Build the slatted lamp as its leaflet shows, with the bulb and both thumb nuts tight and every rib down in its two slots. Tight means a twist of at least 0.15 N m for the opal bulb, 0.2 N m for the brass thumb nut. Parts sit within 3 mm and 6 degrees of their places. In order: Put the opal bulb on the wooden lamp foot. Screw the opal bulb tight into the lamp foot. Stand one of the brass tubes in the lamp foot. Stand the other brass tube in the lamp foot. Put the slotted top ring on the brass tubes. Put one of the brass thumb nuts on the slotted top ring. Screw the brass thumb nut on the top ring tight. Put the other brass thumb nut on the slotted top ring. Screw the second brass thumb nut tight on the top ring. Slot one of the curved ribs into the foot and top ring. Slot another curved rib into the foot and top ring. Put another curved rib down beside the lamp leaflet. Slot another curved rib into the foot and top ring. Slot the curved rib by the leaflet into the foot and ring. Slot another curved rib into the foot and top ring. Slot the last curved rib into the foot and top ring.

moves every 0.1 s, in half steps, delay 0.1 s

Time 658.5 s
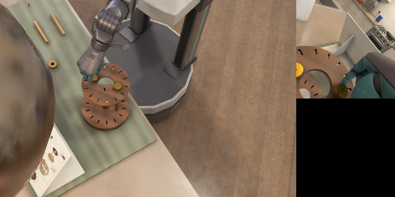C565 R478900453500600500445500417010t508526623i522567623m506535581r492530575l483532565e497859500

Rt495509499i505492499
Rt504511499i498490498
Rt509512498i493488497
Rt511509500
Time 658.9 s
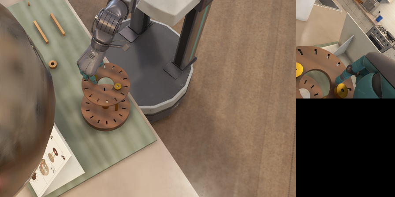C565 R478900453500600500445500417000t501535622i529559622m506535581r492530575l483532565e497859500

Ri494491498
Rt510508499i495491498
Rt510508497i494491497
Rt511508497i494491497
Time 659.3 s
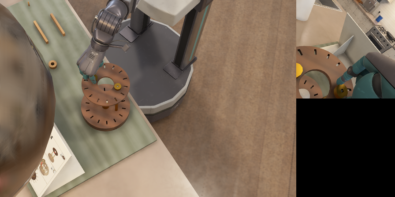C565 R478899453500600500445500417000t503534623i527560622m506535581r492530575l483532565e497858500

Rt512508497i494491497
Rt512509497i494490497
Rt512510496i495489497
hold
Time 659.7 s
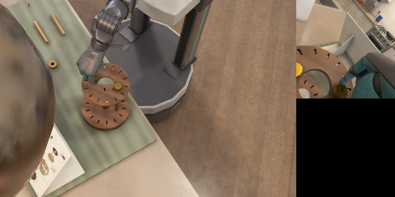C565 R477900453500600500445500417002t509532623i519563623m506535581r492530575l483532565e497859501

Rt505499500i497501500
Rt503496500i499503500
Rt502495500i499505500
Rt499496500i502503500
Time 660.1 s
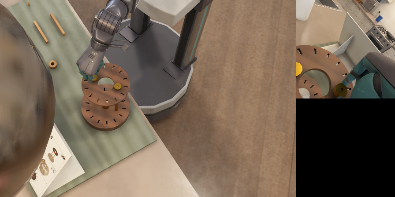C565 R478900453500600500445500417008t514527623i516567623m506535581r492530575l483532565e497859501

Rt493499500i508501500
Rt487504500i512497500
Rt486508500i513493500
Rt492509499i508492499
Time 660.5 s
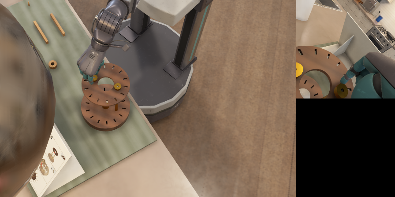C565 R478900453500600500445500417008t504527623i525567623m506535581r492530575l483532565e497859500

Rt501510499i501491499
Rt508511499i495489498
Rt510512498i493488497
Rt510508499i494491497
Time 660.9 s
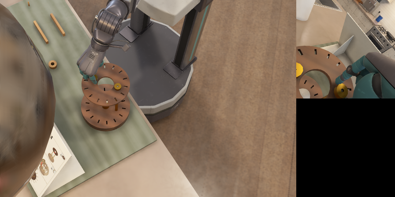C565 R478900453500600500445500417000t502535623i529559622m506535581r492530575l483532565e497859500

hold
Rt511508498i495492498
Rt511508497i494492497
Rt512508497i493492497
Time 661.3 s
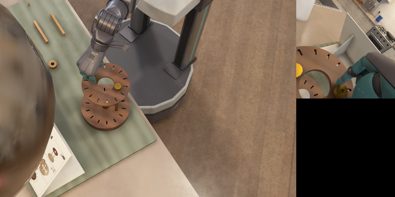C565 R477900453500600500445500417000t504534623i526561623m506535581r492530575l483532565e497859500

Rt513509497i494491497
R498500500i495490497
Rt511511496i496489497
hold
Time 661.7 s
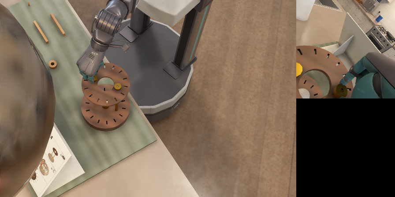C565 R477900453500600500445500417003t510531623i519563623m506535581r492530575l483532565e497859500

Rt504498500i497502500
Rt503495500i500505500
Rt501495500i501505500
Rt496498500i506503500
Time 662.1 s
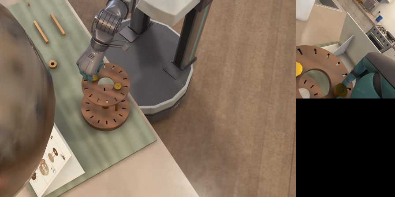C565 R478900453500600500445500417008t514527623i516567622m506535581r492530575l483532565e497859500

Rt489502500i511499500
Rt485506500i513494500
Rt489508500i510492500
Rt496509499i503491499
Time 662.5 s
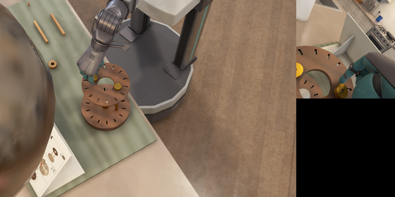C565 R478900453500600500445500417006t502529623i528565623m506535581r492530575l483532565e497859500

Rt505511499i497490498
Rt509513498i493488497
Rt511509499i494491498
hold
